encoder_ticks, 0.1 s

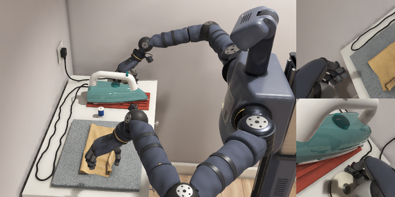R joints 64 79 -80 81 108 -41 -35, 531 -498 817, 0 0 -100, 91 42 0, 84, tips 15 -2 125, 21 98 127, 4 97 125, -13 98 121, -27 97 106. L joints 84 52 -81 119 54 -81 68, 533 182 946, 0 0 -100, -100 0 0, 60, tips 15 -9 125, 21 -85 125, 4 -84 125, -13 -84 122, -27 -86 109. Torso joints 633. Camera 358 1128 1889, 3 -81 -58, -100 -6 3
2776,2949,1136,2972,3282,1583,1654,84,15,-2,125,21,98,127,4,97,125,-13,98,121,-27,97,106,3000,2638,1126,3403,2667,1128,2823,60,15,-9,125,21,-85,125,4,-84,125,-13,-84,122,-27,-86,109,633

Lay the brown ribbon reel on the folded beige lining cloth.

2777,2949,1136,2973,3281,1582,1656,84,15,-1,125,21,99,125,4,93,125,-13,94,121,-27,95,107,3000,2638,1126,3403,2667,1128,2823,59,15,-10,125,21,-85,125,4,-84,125,-13,-84,122,-27,-87,109,633
